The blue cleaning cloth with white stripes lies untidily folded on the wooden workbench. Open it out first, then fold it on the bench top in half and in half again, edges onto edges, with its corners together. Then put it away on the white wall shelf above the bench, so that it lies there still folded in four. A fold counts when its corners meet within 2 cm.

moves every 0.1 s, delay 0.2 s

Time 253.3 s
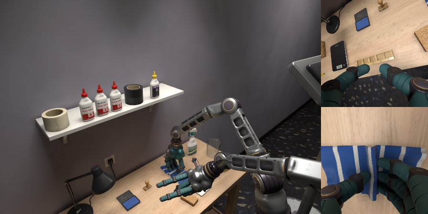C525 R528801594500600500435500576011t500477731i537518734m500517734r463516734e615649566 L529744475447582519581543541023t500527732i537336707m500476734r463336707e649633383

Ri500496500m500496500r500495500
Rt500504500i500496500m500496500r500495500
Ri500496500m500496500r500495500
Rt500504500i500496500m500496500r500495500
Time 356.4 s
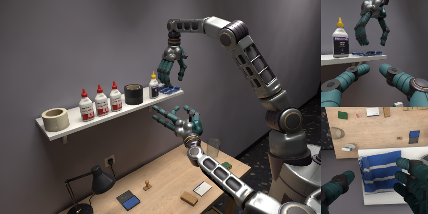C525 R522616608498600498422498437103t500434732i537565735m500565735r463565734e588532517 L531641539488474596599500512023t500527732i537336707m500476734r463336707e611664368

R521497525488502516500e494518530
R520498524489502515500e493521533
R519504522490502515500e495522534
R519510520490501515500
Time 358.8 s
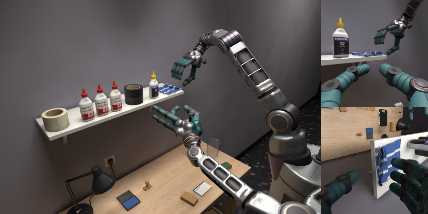C525 R536622628449577461439436453078t500445732i537552735m500552735r463552734e597547553 L531641539488473596599500512023t500527732i537336707m500476734r463336707e611665368

R485478484511498485500t500512500i500488500m500488500r500488500
R484483481511498486500t500502500i500499500m500499500r500499500
R482490477511497486500t500503500i500498500m500498500r500499500e495492478
R480496474511496486500t500503500i500496500m500497500r500497500e494494480
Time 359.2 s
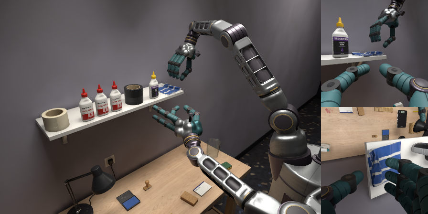C525 R530614622469592475428460443050t500459732i537538735m500538735r463538735e596537539 L531641540488474596599500512023t500527732i537336707m500476734r463336707e611665369

R479500474512496486500t500505500m500495500
R478502475512496487500t500505500i500495500m500495500r500495500
R478504475511497487500t500501500i500499500m500499500r500499500
R481507477509497489500t500504499i500498499m500498499r500498499
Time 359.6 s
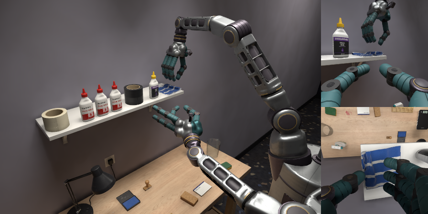C525 R522613612489599491426486435045t500462732i537534735m500535735r463535734e596532529 L531641540488473596599500512023t500527732i537336707m500476734r463336707e611665368

R486511482505498493500t500500501i500499500m500499500r500500501
R493511488t500503500i500498500m500498500r500499500
R499505495t500504499i500497500m500497500r500498500
R503500499t500501500i500500501m500499500r500499500 L504498501
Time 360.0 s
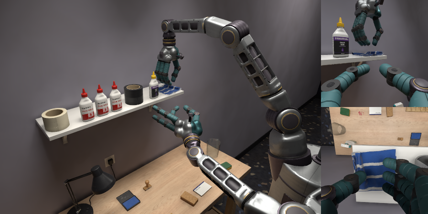C525 R514617605503600503427504432040t500464732i537533734m500533734r463534735e591532522 L531641540488473596599500512023t500527732i537336707m500476734r463336707e611665369

Rt500499500i500501500m500501500
hold
R502498498m500501500 L501498499
R502499499
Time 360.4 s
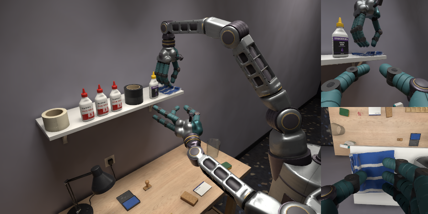C525 R513618604503600502427503432038t500466732i537532735m500532734r463533735e590532521 L531641540488474596599500512023t500527732i537336707m500476734r463336707e611665368

R503506500499500501500
R504515501499500502500
R505520501499500502500
R505519500498500502500
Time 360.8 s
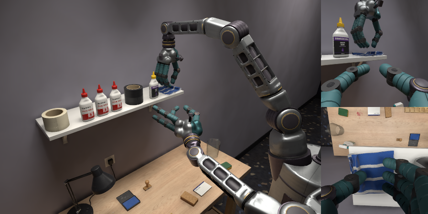C525 R513620604502600501427502432039t500465732i537533734m500533734r463533735e591532522 L531641540488474596599500512023t500527732i537336707m500476734r463336707e611665369

R504515499498500502500
R503512500499500502500
R503506500
hold
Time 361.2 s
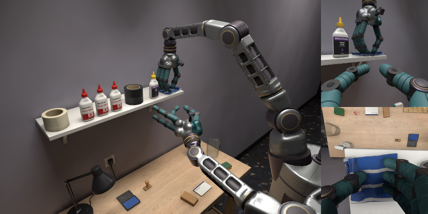C525 R514629604500600498427499432039t500465732i537533734m500533734r463533735e591532522 L531641540488474596599500512023t500527732i537336707m500476734r463336707e611665368

R502501499500500501500
Rt500499501
hold
R502501500
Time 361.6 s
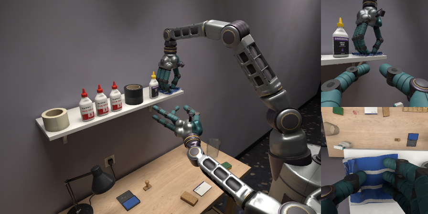C525 R514629604499600499427498432039t500465731i537532734m500533734r463533735e591532522 L531641540488474596599500512023t500527732i537336707m500476734r463336707e611665368

R504501501
R506501503
R508501505t500498501
R509501506
R508501504t500496501
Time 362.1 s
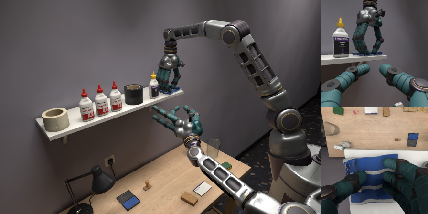C525 R515629604499600499427498432038t500466731i537532734m500533734r463533735e592532523 L531641540488474596599500512023t500527732i537336707m500476734r463336707e611665369

Ri500501501r500499500
Rt500496502
Rt500495502
Rt500495500
